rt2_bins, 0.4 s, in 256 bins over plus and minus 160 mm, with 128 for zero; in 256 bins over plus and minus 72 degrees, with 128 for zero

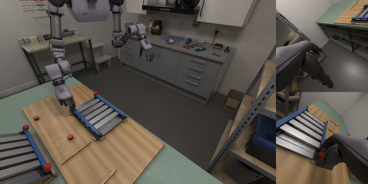R 497 -360 68, -1 -1 -100, 100 10 -1, 32, tips 15 23 125, 23 70 125, 5 70 126, -11 40 66, -27 38 59. L 410 260 214, 0 0 -100, -100 0 0, 96, tips 15 12 123, 26 -105 124, 5 -106 125, -16 -106 122, -40 -102 103. Base. Camera 1237 -365 634, -66 45 -60, 55 83 2

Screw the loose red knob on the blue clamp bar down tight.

0 128 127 128 128 129 214 171 128 128 128 128 128 128 128 128 128 128 128 128 128 128 128 128 128 128 128 128 128 0 128 128 128 128 128 128 128 128 128 128 128 128 128 128 128 128 128 128
